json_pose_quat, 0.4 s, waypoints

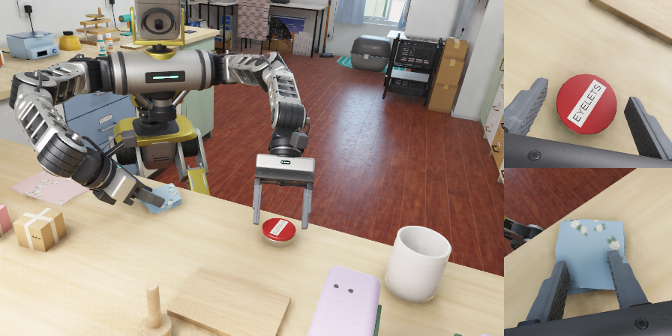R 558 -129 20, -24 71 -67, 95 33 0, 40. L 743 77 38, 62 -32 -72, -46 -89 0, 80. Camera 1265 -230 466, -80 37 -47, 39 92 6
{"right": {"position": [0.558, -0.129, 0.020], "rotation": [0.331, -0.529, -0.744, -0.238], "gripper": 0.040}, "left": {"position": [0.743, 0.077, 0.038], "rotation": [0.089, 0.900, -0.219, 0.366], "gripper": 0.080}}

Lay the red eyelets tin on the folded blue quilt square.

{"right": {"position": [0.558, -0.130, 0.015], "rotation": [0.329, -0.531, -0.745, -0.233]}, "left": {"position": [0.744, 0.077, 0.022]}}
